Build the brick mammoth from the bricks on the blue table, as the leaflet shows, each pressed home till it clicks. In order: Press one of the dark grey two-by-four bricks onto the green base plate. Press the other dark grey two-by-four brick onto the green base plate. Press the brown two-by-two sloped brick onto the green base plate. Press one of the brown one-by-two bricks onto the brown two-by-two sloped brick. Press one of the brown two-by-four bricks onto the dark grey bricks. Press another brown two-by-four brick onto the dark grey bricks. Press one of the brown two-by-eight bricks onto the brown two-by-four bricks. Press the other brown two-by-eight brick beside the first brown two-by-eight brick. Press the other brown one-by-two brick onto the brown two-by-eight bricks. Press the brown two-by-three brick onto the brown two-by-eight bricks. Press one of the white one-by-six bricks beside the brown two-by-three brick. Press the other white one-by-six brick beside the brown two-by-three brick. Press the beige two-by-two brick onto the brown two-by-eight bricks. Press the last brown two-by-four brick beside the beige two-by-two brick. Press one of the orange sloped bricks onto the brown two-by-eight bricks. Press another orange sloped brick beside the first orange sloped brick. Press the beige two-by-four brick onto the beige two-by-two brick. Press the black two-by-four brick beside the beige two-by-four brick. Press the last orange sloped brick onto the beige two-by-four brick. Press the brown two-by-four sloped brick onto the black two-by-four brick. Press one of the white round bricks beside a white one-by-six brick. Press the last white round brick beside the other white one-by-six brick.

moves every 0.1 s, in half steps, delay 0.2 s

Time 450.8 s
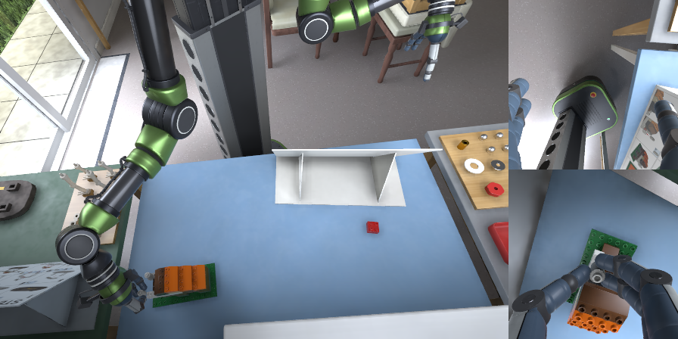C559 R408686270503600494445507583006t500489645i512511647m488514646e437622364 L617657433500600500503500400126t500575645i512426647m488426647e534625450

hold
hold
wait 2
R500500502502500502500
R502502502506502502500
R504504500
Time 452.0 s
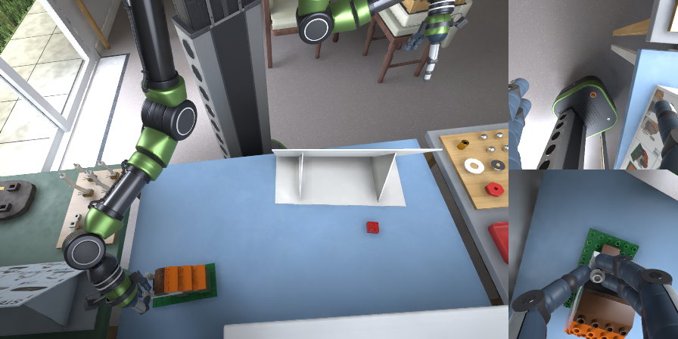C559 R409690270502600496445504584006t500489645i512511647m488514646e437622363 L617657433500600500503500400126t500575645i512426647m488426647e534625450

R498504502
R498504502
R500502502
hold
hold
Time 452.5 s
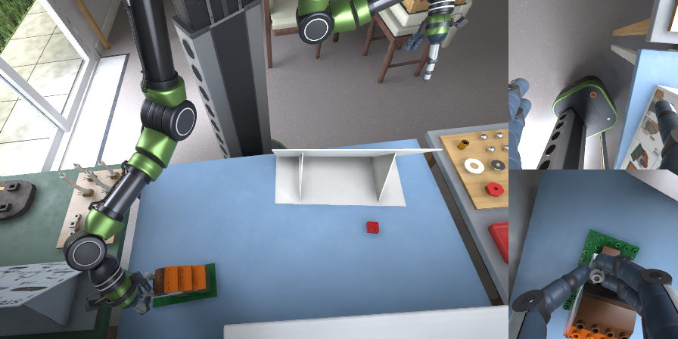C559 R409691270502600497445504584006t500489645i512510647m488514646e437622363 L617657433500600500503500400126t500575645i512426647m488426647e534625450

R500498502
hold
hold
hold
hold
hold
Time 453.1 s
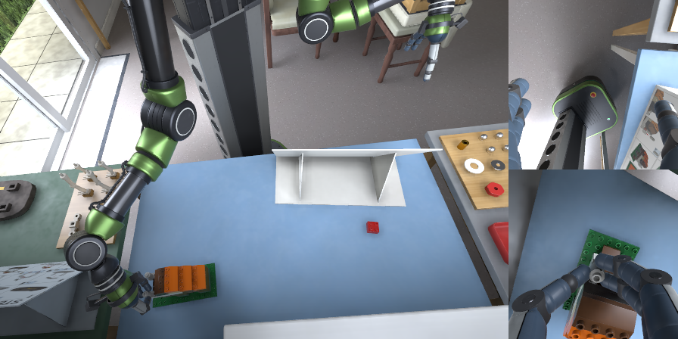C559 R409691270502600497445504584006t500489645i512510647m488514646e437622363 L617657433500600500503500400126t500575645i512426647m488426647e534625450

R500498504
hold
hold
R502498504
hold
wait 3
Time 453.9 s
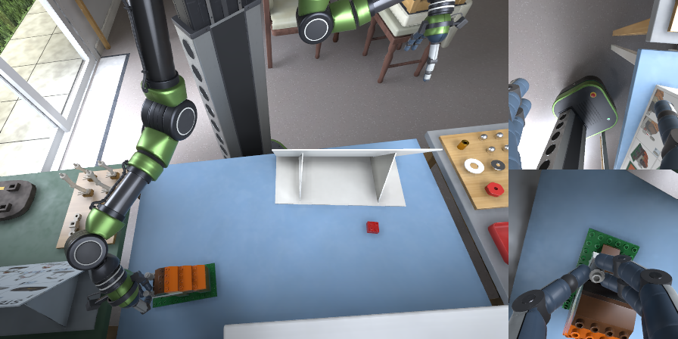C559 R409691271502600497445504584006t500489645i512510647m488514646e437622363 L617657433500600500503500400126t500575645i512426647m488426647e534625450

hold
R500498500
hold
hold
R500500502
hold
R498500502
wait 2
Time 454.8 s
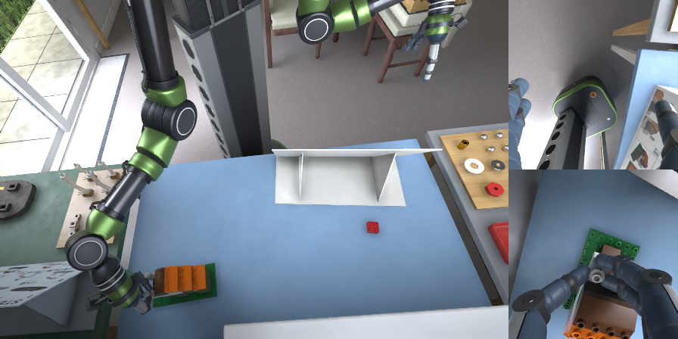C559 R409691270502600496445504584006t500489645i512510647m488514646e437622363 L617657433500600500503500400126t500575645i512426647m488426647e534625450

hold
R500500502
R500502504
hold
hold
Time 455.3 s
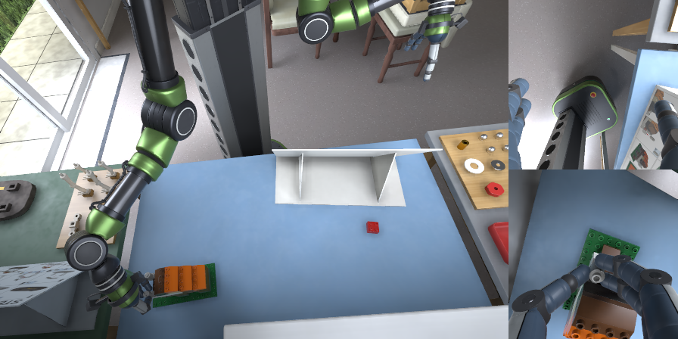C559 R409691270502600497445504584006t500489645i512510647m488514646e437622363 L617657433500600500503500400126t500575645i512426647m488426647e534625450

R500502502
hold
R500502502
hold
hold
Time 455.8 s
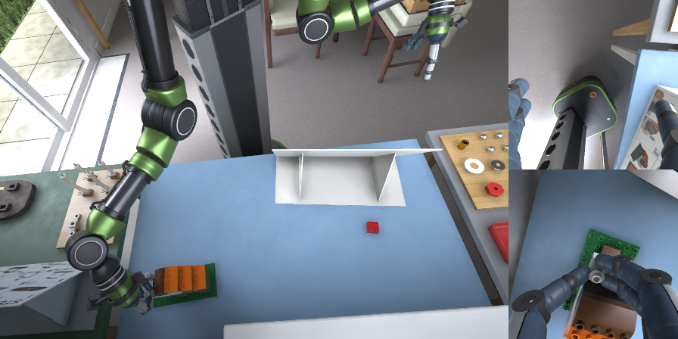C559 R409691270501600496445504584006t500489645i512510646m488514646e437622363 L617657433500600500503500400126t500575645i512426647m488426647e534625450

Rt500506498i500494498m500494499
R500504502i500494497m500494498
hold
R500506502i500495498m500494498
R500506502t500507497
R498508502
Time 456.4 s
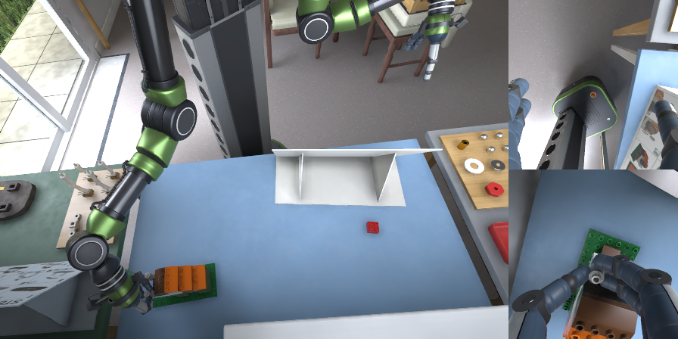C559 R409691270501600496445504584005t500489645i512509646m488513646e437622363 L617657433500600500503500400126t500575645i512426647m488426647e534625450

hold
R500506502
R500508502
hold
hold
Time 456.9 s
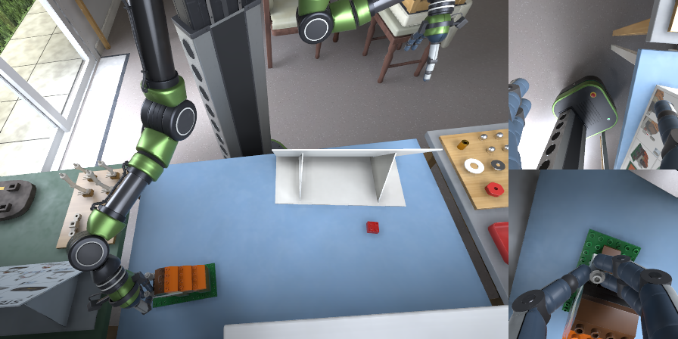C559 R409692270502600496445504584005t500490645i512509646m488513646e437622363 L617657433500600500503500400126t500575645i512426647m488426647e534625450

hold
hold
R500504502
hold
R500502502
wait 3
R500500502t500503499i500497499m500497499
Rt500501500i500499500m500499500
Rt500498500i500502500m500501500
Rt500497500i500503500m500503500
Rt500496500i500504500m500504500
Rt500494500i500507500m500506500
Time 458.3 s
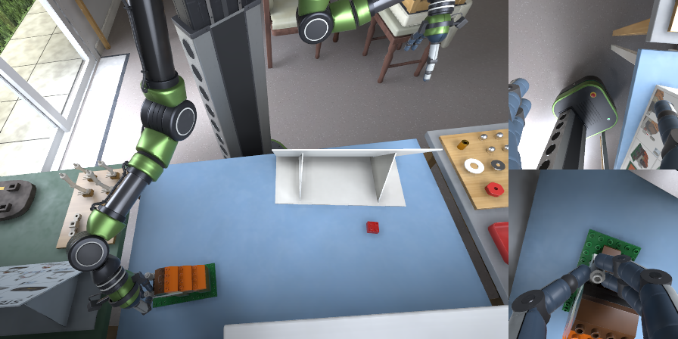C559 R409692270502600497445504584006t500489645i512510646m488514646e437622363 L617657433500600500503500400126t500575645i512426647m488426647e534625450

Ri500507500m500506500
Rt500496500m500506500
Rt500495500i500505500m500508500
R498490502t500495500i500504500m500508500
R498482502m500507501
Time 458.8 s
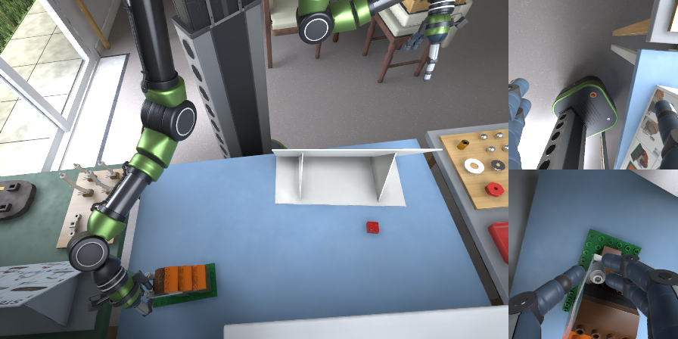C559 R409692270502600497445504584020t500482645i512518646m488520646e437622363 L617657433500600500503500400126t500575645i512426647m488426647e534625450

R500472502
R500466504m500497500
R500456502m500494500
R500446502
R499434510500502500500
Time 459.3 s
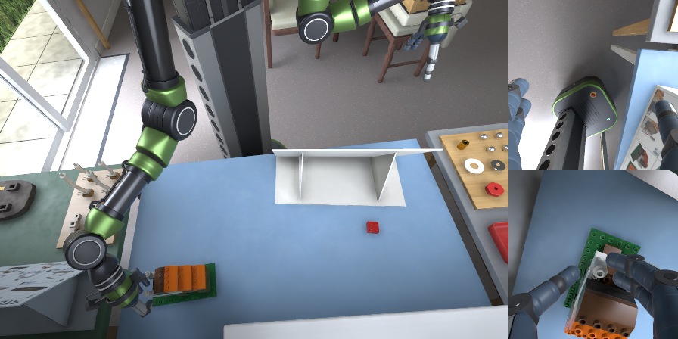C559 R409689270502600496445504584030t500477645i512522646m488528647e437622363 L617657433500600500503500400126t500575645i512426647m488426647e534625450

R497430520
R495446522
R497468516
hold
hold
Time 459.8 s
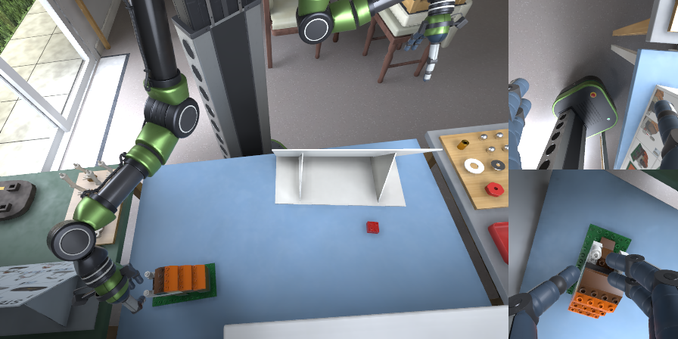C559 R409678272501600496446504584028t500477645i512522646m488522647e438623366 L617657433500600500503500400126t500575645i512426647m488426647e534625450

hold
hold
R492492536502506500500t500491500i500509500m500509500
R484488571502510500500t500482500i500518500m500517500
R477486599504514500500t500475500i500525500m500524500
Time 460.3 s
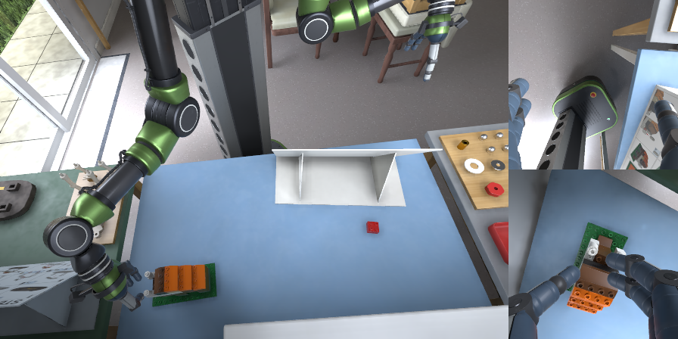C559 R409676273501600497446504584028t500477645i512522646m488522647e438623366 L617657433500600500503500400126t500575645i512426647m488426647e534625450

R476484607504514500500t500473500i500527500m500527500
R475482603504514502500t500473500i500527500m500528500
R477480593502512502500t500473500i500528500m500528500
R478484579502510502500t500478499i500519500m500519499
R481486567502508500500t500487499i500514499m500513498
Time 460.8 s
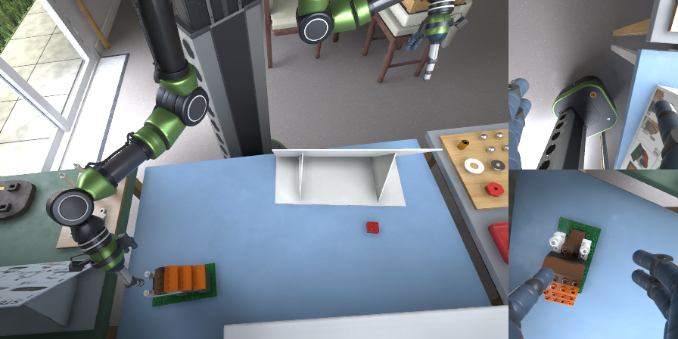C559 R405674289501600498453502588091t500445646i512553647m488553648e443625377 L617657433500600500503500400126t500575645i512426647m488426647e534625450

R485490555504508500500
R488492543i500503499
R493496528
hold
hold
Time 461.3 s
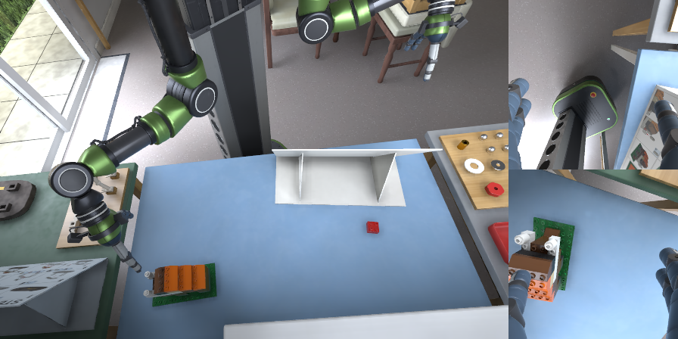C559 R401671301501600499458501591126t500423645i512576646m488574646e448625384 L617657433500600500503500400126t500575645i512426647m488426647e534625450

hold
hold
R497494514
R493490528
R490486543
R489484555
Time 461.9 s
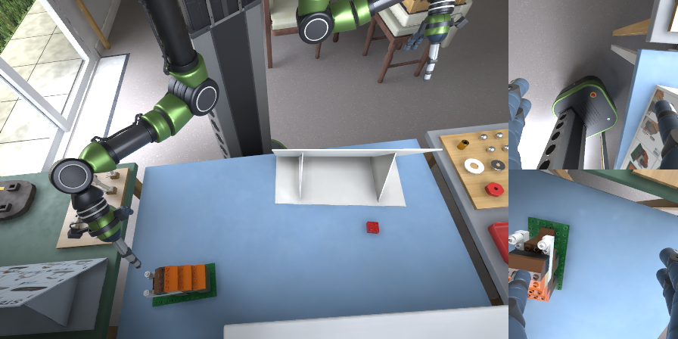C559 R401671304501600500459500591126t500423645i512576646m488575646e449625385 L617657433500600500503500400126t500575645i512426647m488426647e534625450

R487480563
R486478569
R485480567
R485482563500500502500
R487486555
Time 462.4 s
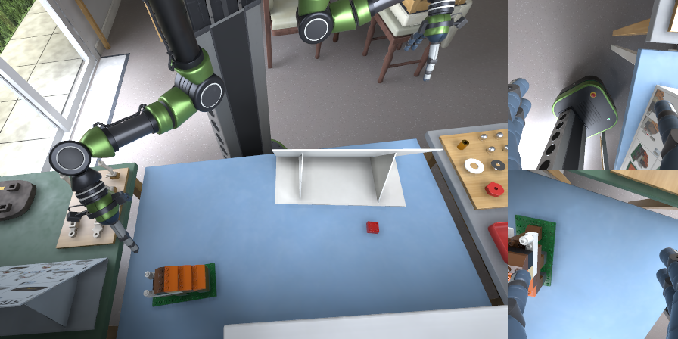C559 R399667314500600500459500591126t500423645i512576646m488575646e453625389 L617657433500600500503500400126t500575645i512426647m488426647e534625450

R488488545
hold
R495496516
hold
hold
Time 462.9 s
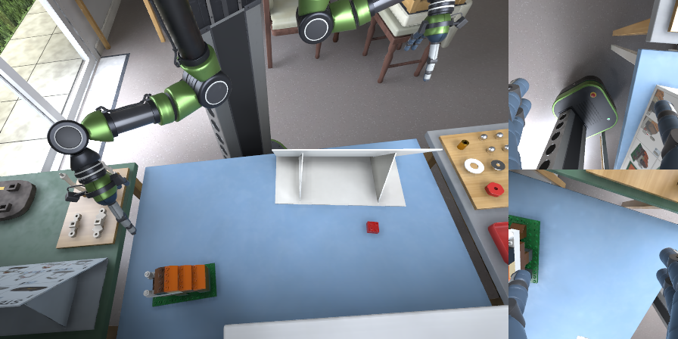C559 R396665324500600499459500591126t500423645i512576646m488575646e457624391 L617657433500600500503500400126t500575645i512426647m488426647e534625450

hold
hold
hold
hold
hold
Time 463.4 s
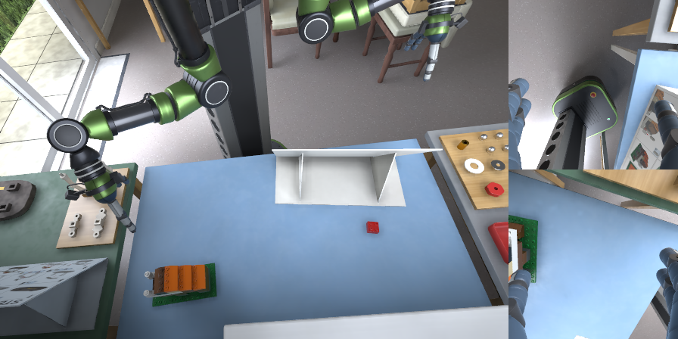C559 R396665325500600500459500591126t500423645i512576646m488575646e458624391 L617657433500600500503500400126t500575645i512426647m488426647e534625450

hold
hold
hold
hold
hold
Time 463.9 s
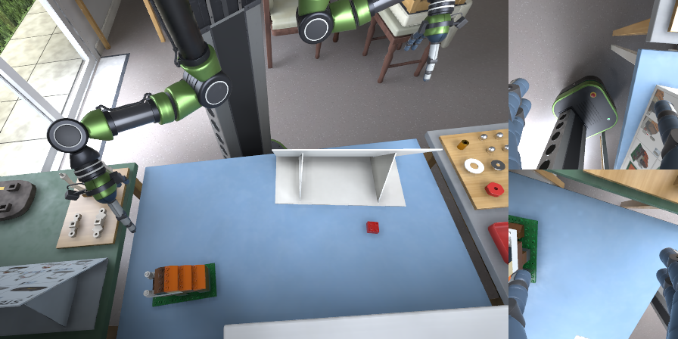C559 R396665325500600500459500591126t500423645i512576646m488575646e458624391 L617657433500600500503500400126t500575645i512426647m488426647e534625450

done
